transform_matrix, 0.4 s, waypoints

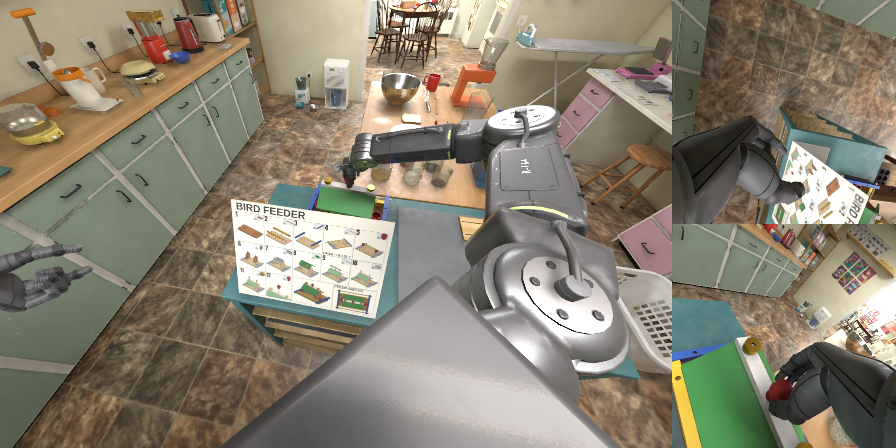R 563 -408 180, 0 0 -100, 93 -37 0, 22, tips 10 22 104, 19 56 106, 3 57 105, -11 50 102, -23 51 92. L 505 202 355, 22 -89 -40, 2 -41 91, 25, tips 13 -13 105, 13 -66 106, 6 -37 62, -8 -34 56, -18 -33 50. Base. Head -35 52. Camera 116 -43 683, 50 -35 -79, -57 -82 0
right matrix: 0.371 0.929 -0.004 0.563 0.929 -0.371 -0.001 -0.408 -0.002 -0.003 -1.000 0.180; gripper: 0.022; thumb: 0.010 0.022 0.104; index: 0.019 0.056 0.106; middle: 0.003 0.057 0.105; ring: -0.011 0.050 0.102; little: -0.023 0.051 0.092
left matrix: 0.975 0.017 0.221 0.505 0.208 -0.406 -0.890 0.202 0.075 0.914 -0.399 0.355; gripper: 0.025; thumb: 0.013 -0.013 0.105; index: 0.013 -0.066 0.106; middle: 0.006 -0.037 0.062; ring: -0.008 -0.034 0.056; little: -0.018 -0.033 0.050
base: 0.000 0.000 0.000
head: -0.611 0.906

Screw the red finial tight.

right matrix: 0.401 0.916 -0.002 0.562 0.916 -0.401 -0.004 -0.409 -0.004 0.000 -1.000 0.179; gripper: 0.008; thumb: 0.016 0.034 0.101; index: 0.017 0.048 0.104; middle: 0.003 0.053 0.104
left matrix: 0.975 0.015 0.221 0.505 0.208 -0.408 -0.889 0.202 0.077 0.913 -0.401 0.356; middle: 0.005 -0.037 0.062; ring: -0.008 -0.034 0.055
head: -0.608 0.907
